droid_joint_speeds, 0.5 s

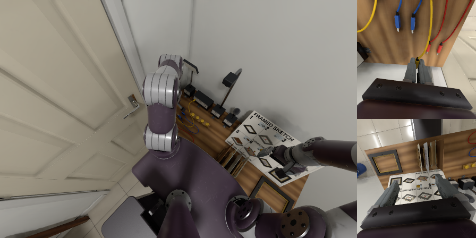R joints 2 4 21 129 0 26 -2, 321 -200 333, 0 0 -100, 0 100 0, 94. L joints 35 34 64 74 75 -11 -31, 330 428 93, 5 25 -97, -99 17 -1, 10. Torso joints 852. Base. Camera -12 43 927, 33 30 -90, 67 -74 0

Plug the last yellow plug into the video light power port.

[0.00, 0.00, 0.00, 0.00, 0.00, 0.00, 0.00, 0.00, 0.04, -0.39, -0.22, 0.53, -0.20, 0.10, -0.32, 1.00, 0.000, 0.000, 0.000, 0.000]
